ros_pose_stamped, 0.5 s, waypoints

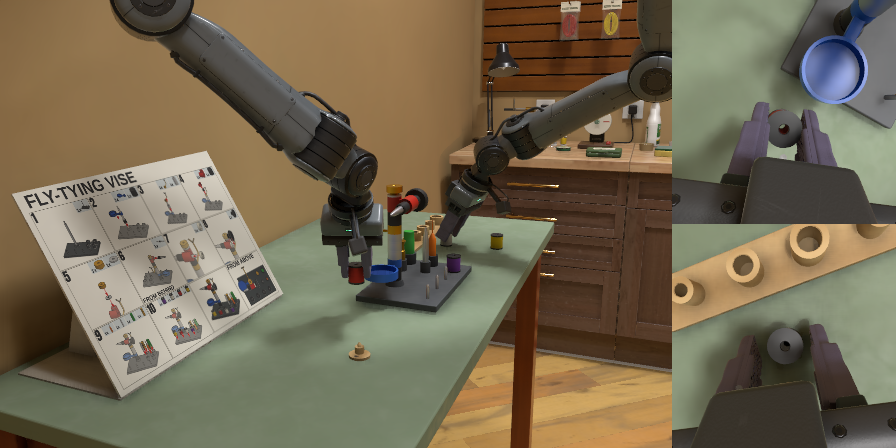R 462 -124 32, 39 27 -88, 58 -82 0, 42. L 149 222 84, 42 -21 -88, -44 -90 0, 26. Base. Camera -839 594 424, 92 -32 -24, -33 -94 -3
right_pose: {position: {x: 0.4622, y: -0.1239, z: 0.0322}, orientation: {x: -0.925, y: -0.293, z: -0.232, w: 0.074}}
right_gripper: {position: 0.0423}
left_pose: {position: {x: 0.1491, y: 0.2215, z: 0.0844}, orientation: {x: 0.946, y: -0.219, z: 0.234, w: 0.054}}
left_gripper: {position: 0.0258}
base: {forward: 0.0000, left: 0.0000, turn_left: 0.000}

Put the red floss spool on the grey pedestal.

right_pose: {position: {x: 0.4631, y: -0.1242, z: 0.0321}, orientation: {x: -0.925, y: -0.293, z: -0.232, w: 0.074}}
left_pose: {position: {x: 0.1022, y: 0.1658, z: 0.0864}, orientation: {x: 0.968, y: -0.071, z: 0.240, w: 0.016}}
left_gripper: {position: 0.0210}
